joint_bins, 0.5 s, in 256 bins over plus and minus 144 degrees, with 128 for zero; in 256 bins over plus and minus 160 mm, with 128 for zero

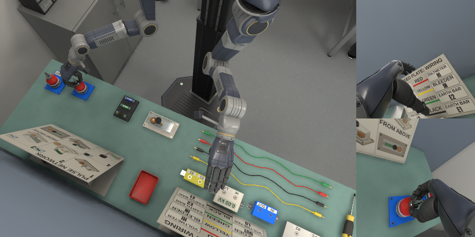R joints 21 13 7 77 2 -53 -5, 500 -396 92, 0 0 -100, 92 -40 -1, 18, tips 14 30 124, 24 62 125, 6 63 125, -9 41 58, -21 41 53. L joints -42 15 76 115 5 -54 -21, 506 381 323, 46 19 -87, -80 -33 -50, 96, tips 15 12 123, 21 -106 124, 4 -106 125, -13 -107 122, -28 -104 102. Torso joints 760. Base. Camera 655 374 1181, -26 -22 -94, -60 80 -2

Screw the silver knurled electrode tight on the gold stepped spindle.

110 137 139 118 92 111 189 8 128 128 128 128 128 128 128 128 128 127 129 128 128 129 126 128 128 128 128 128 128 128 255 128 128 128 128 128 128 128 128 128 128 128 128 128 128 128 128 128 128 128
